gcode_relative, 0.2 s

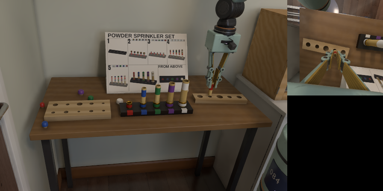R 245 -432 898, 0 -1 -100, 100 0 0, 16. Base. Camera 766 509 1368, -18 -86 -48, -98 17 6

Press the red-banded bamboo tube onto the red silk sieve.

G91 G1 X22.8 Y-14.3 Z13.2 A0.0 B0.0 C0.0 S0.0
